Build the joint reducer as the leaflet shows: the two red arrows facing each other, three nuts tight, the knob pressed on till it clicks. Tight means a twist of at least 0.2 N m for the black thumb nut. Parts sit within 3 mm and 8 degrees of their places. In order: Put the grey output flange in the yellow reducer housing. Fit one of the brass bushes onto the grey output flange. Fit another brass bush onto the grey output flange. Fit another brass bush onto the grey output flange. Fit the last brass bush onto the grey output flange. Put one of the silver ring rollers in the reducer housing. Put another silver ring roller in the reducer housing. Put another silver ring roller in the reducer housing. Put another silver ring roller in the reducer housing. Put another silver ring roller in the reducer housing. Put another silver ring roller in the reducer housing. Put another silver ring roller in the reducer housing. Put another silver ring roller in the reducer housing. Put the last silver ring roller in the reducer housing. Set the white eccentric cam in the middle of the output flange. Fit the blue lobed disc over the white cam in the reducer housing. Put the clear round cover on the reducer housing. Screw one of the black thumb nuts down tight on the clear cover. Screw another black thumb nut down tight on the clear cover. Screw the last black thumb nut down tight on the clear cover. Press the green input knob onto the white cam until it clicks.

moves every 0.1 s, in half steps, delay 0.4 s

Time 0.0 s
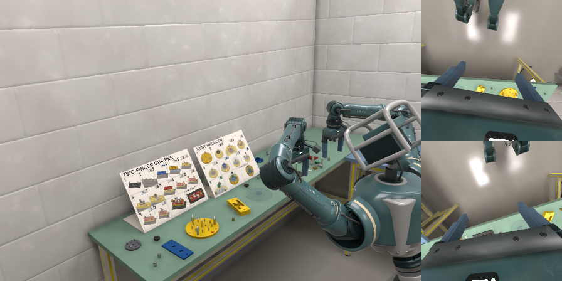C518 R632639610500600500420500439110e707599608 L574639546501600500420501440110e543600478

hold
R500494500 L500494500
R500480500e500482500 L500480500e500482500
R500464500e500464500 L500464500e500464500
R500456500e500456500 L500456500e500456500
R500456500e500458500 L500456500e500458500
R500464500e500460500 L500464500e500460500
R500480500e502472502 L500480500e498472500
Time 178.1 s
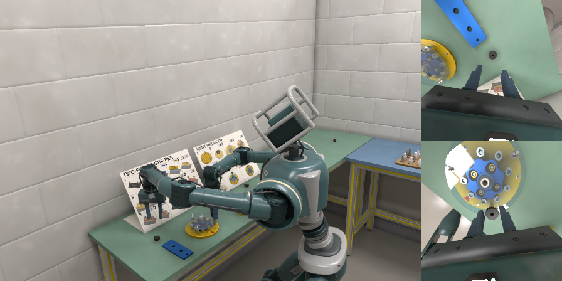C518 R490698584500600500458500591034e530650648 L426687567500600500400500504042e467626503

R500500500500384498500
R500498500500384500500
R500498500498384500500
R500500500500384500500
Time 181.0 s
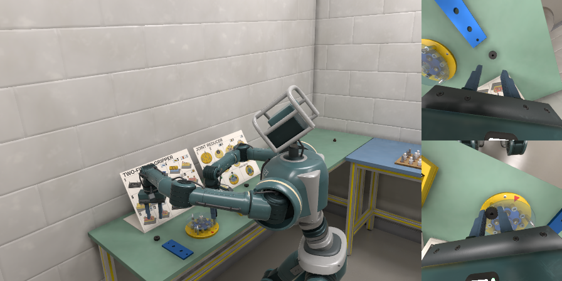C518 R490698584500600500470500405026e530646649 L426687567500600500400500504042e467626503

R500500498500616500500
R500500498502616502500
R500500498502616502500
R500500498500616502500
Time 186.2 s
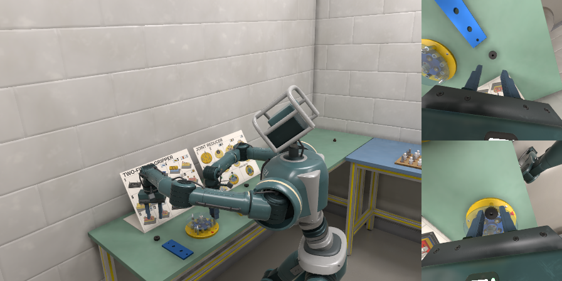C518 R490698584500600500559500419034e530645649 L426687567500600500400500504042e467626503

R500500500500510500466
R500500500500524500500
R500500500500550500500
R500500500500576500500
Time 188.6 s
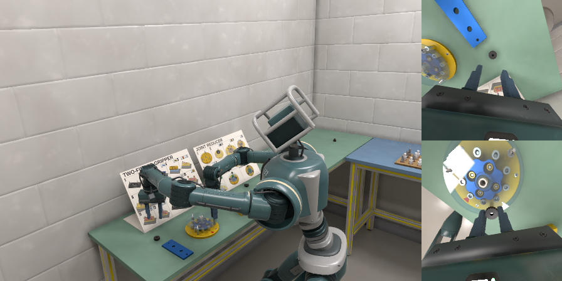C518 R490698584500600500484500599026e530651648 L426687567500600500400500504042e467626503

R500500498500616500500
R500500498500616500500
R500500498500616500500
R500500498502608502500
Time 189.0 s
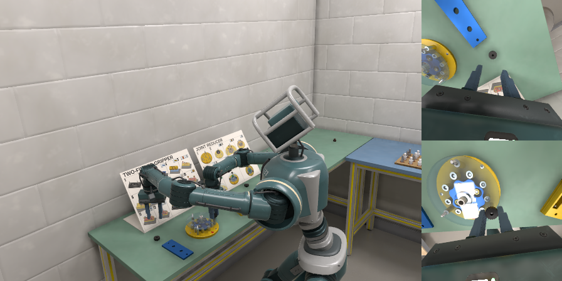C518 R490698584500600500567500575026e530653648 L426687567500600500400500504042e467626503

R500500498502568502500
hold
hold
R500500498498500500500
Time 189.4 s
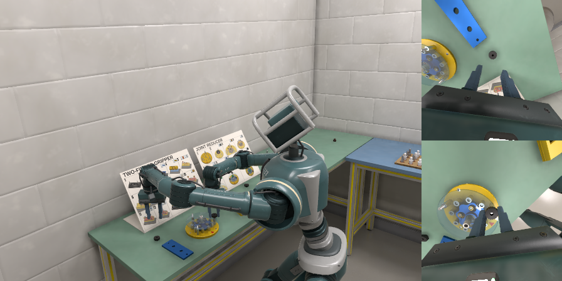C518 R490698584500600500600500496026e531656647 L426687567500600500400500504042e467626503

hold
R500500498500498500510
R500500498500488500508
R500500500498476500500
R500500502498450500500
R500500502500424500500
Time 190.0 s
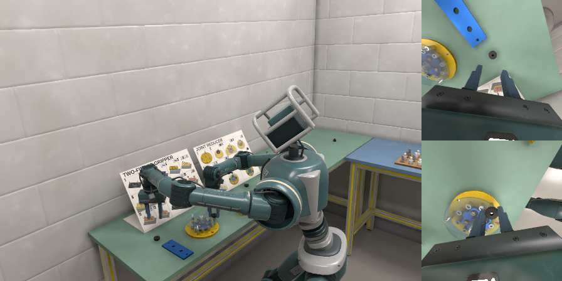C518 R490698584500600500597500476026e531657647 L427687567500600500400500504042e467626503

R500500500500408500500
R500500500500398500500
R500500500500394500500
R500500500500394500500
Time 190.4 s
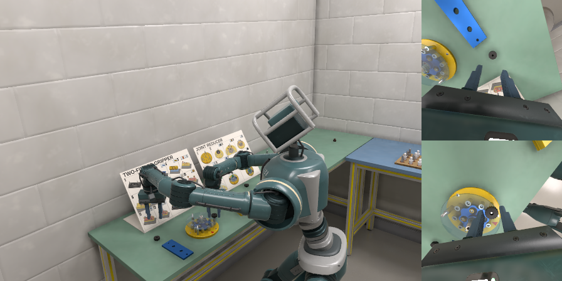C518 R490698584500600500600500497034e531656647 L426687567500600500400500504042e467626503

R500500500500394498500
R500500500500392498500
R500500500498392500500
R500500500498394500500
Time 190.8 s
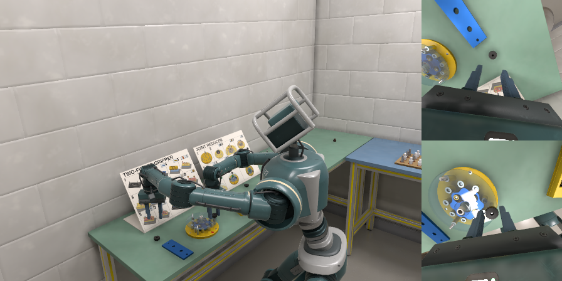C518 R490698584500600500575500566034e530654648 L426687567500600500400500504042e467626503

R500500500500394500500
R500500500500394500500
R500500500500392500500
R500500500500392500500
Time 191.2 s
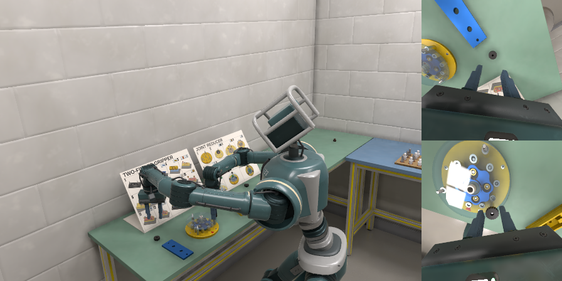C518 R490698584500600500502500600034e530651648 L426687567500600500400500504042e467626503

R500500500500394498500
R500500500500394498500
R500500500498394500500
R500498500498394500500
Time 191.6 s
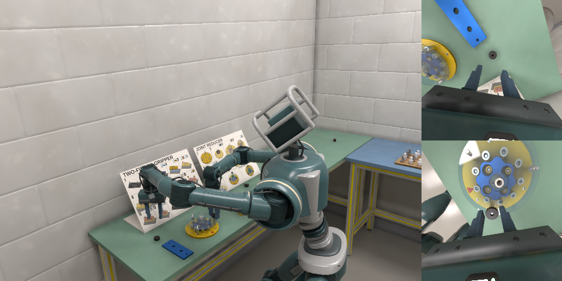C518 R490698584500600500428500570034e530650648 L426687567500600500400500504042e467626503

R500498500500394500500
R500500500500392500500
R500502500500392498500
R500500500500394498500
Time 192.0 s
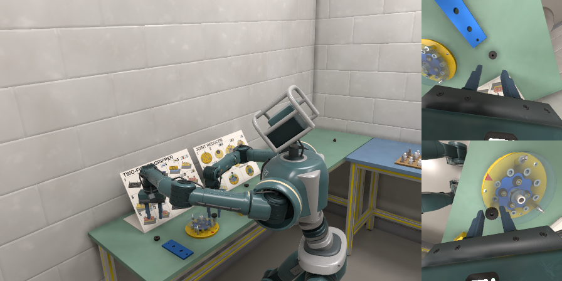C518 R490699584500600500400500495034e530648649 L426687567500600500400500504042e467626503

R500500500500394500500
R500500500500400500500
R500500500500440500500
R500500500500480500500
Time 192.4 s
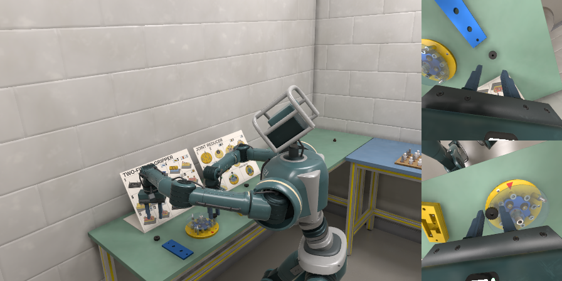C518 R490698584500600500435500424034e530647649 L426687567500600500400500504042e467626503

hold
hold
R500500500500510500466
R500500500500524500500
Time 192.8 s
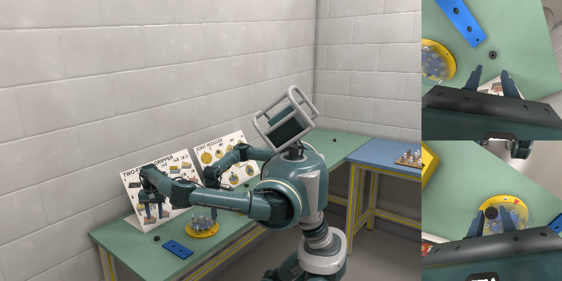C518 R490698584500600500496500400034e530646649 L426687567500600500400500504042e467626503

R500500500500550500500
R500500498500576500500
R500500500500592500500
R500500500500600500500
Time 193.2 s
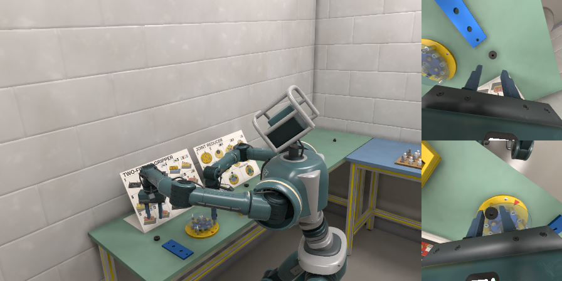C518 R490698584500600500495500400033e530646649 L426687567500600500400500504042e467626503

R500500500500604500500
R500500500500604500500
R500500498500604500500
R500500500502606502500
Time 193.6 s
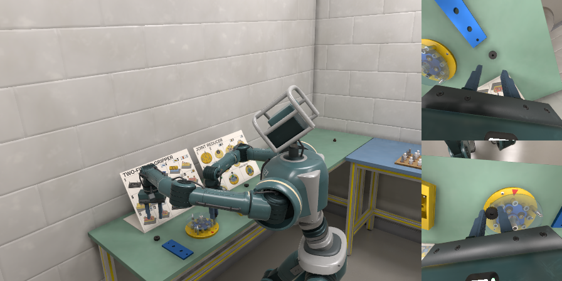C518 R490698584500600500446500416026e530646649 L426687567500600500400500504042e467626503

R500500500502606502500
R500500500500604500500
R500500498500604500500
R500500498500606502500
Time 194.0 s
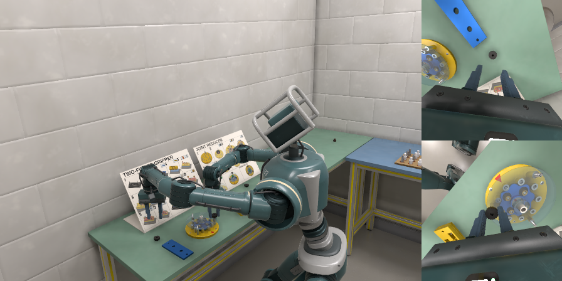C518 R490698584500600500402500481026e530648649 L426687567500600500400500504042e467626503

R500500498500606502500
R500500500500604500500
R500500500500604500500
R502500500500606500500
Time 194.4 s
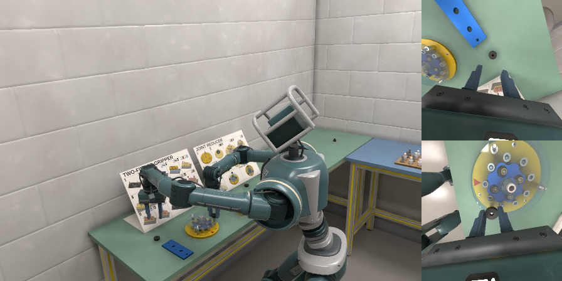C518 R490699584500600500418500557026e530649648 L426687567500600500400500504042e467626503

R502500498500606500500
R500500498500600500500
R500500498502564500500
hold
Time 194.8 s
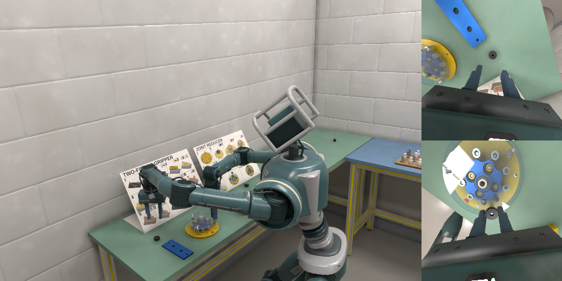C518 R490699584500600500484500599026e530651648 L426687567500600500400500504042e467626503

hold
hold
R498500500500520500500
R498500500500542500500
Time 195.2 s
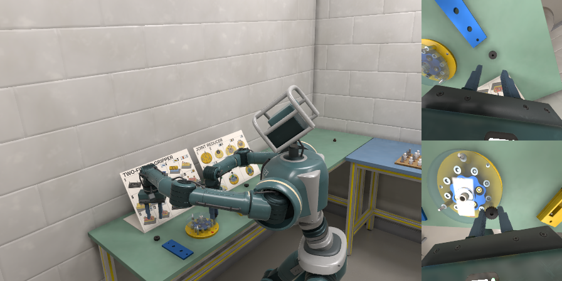C518 R491699584500600500548500588027e530653648 L426687567500600500400500504042e467626503

R500500498500562500500
R502500498500570500500
R500500498500548502500
hold
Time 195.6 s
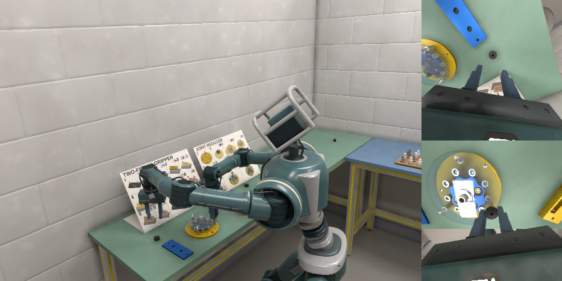C518 R490699584500600500554500584026e530653648 L426687567500600500400500504042e467626503

hold
hold
R500500500500520500500
R500500500500540500500
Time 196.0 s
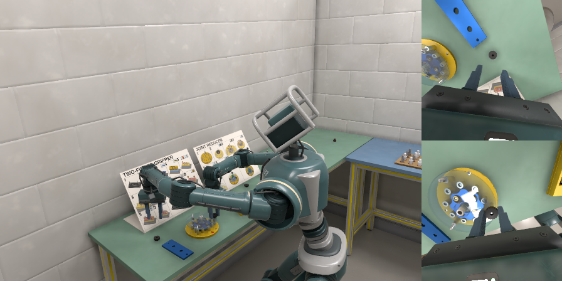C518 R490699584500600500584500555026e530654648 L427687567500600500400500504042e467626503

R500500500500556500500
R498500500500566500500
R500500500500570500500
R500500500500566500500
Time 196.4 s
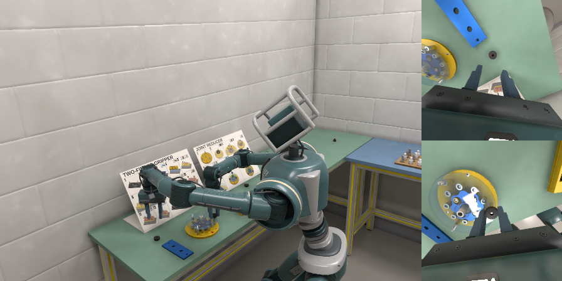C518 R490699584500600500587500549026e530654647 L426687567500600500400500504042e467626503

R500500500500540500500
hold
hold
R500500500500512500500
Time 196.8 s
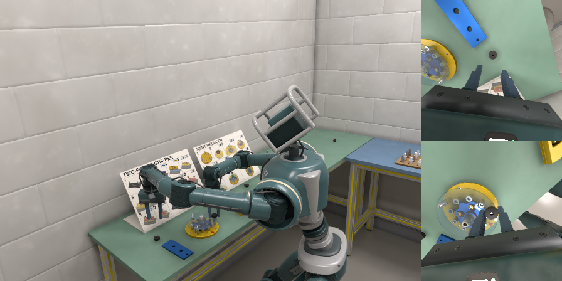C518 R490698584500600500600500504027e531656647 L427687567500600500400500504042e467626503

R500500500500520500500
R500500500500522500500
R500500500500520500500
R500500500500514500500
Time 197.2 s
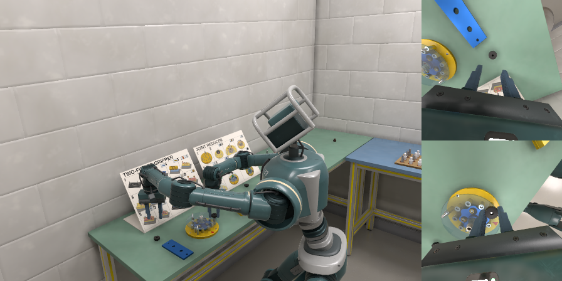C518 R490698584500600500599500488026e531656647 L426687567500600500400500504042e467626503

hold
hold
R500500500500502500510
R500500500500502500507
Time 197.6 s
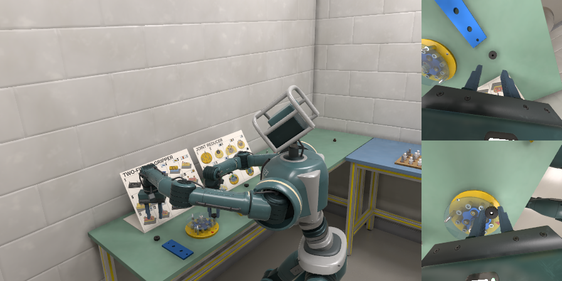C518 R490698584500600500597500474027e531657647 L426687567500600500400500504042e467626503

hold
hold
hold
hold
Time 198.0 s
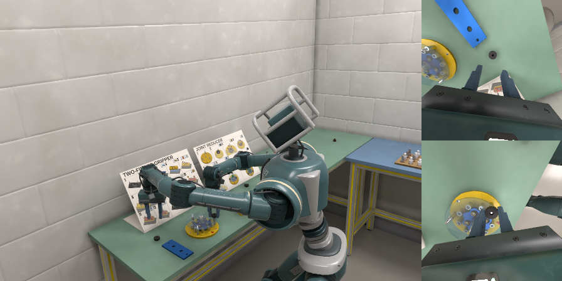C518 R490698584500600500596500472029e531657647 L426687567500600500400500504042e467626503

R500474502500498500500 L500500500500490500500
R502450506500492500500e498454512 L500500500500480500500
R513448526500470500500e511438530 L500500498500470500500
R524460549500448500500e530444545 L500500498500460500500
R530474563500432498500e546458556 L500500498500450500500
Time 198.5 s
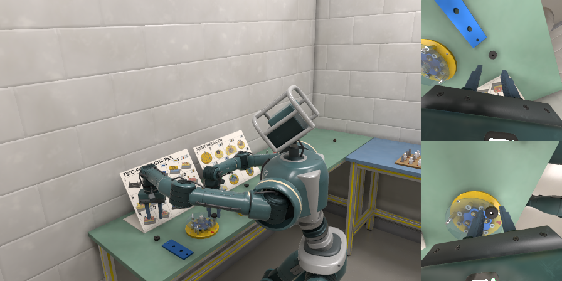C518 R490698584500600500596500471033e531657647 L426687567500600500400500503042e467626503

R533488569500422498500e554476556 L502500498500446500500
R537496577500414498500e562496554 L500500498500444500500
R541498582500406498500 L500500498500442500500
R543500586500402500500 L502500498500442500500
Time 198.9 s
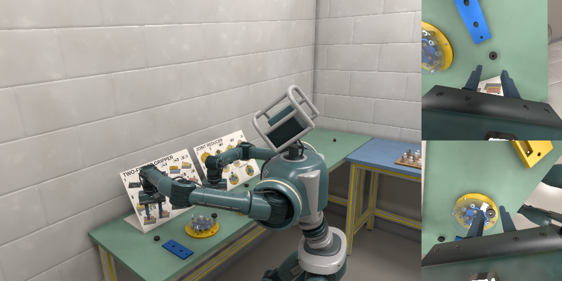C518 R494688592500600500600500500033e534646653 L426687566500600500403500476042e467626503

R543502586500400500500 L502502498500442500500
R541500586500400498500 L500500498500442500500
R541500586500400498500 L500502498500444500500e502492502
R541500586500400498500 L500506498500446500500
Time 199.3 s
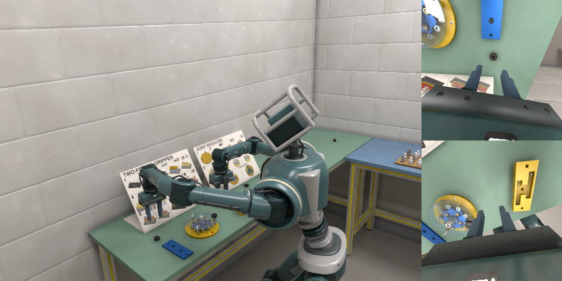C518 R502687609500600500578500563033e548643665 L427687566500600500422500437042e467624502

R543500588500402500500 L500508498500448502500
R541500588500402500500 L500516498500452500500
R541500586500400498500 L500522498500460500500
R541500586500400498500 L500528500500470500500
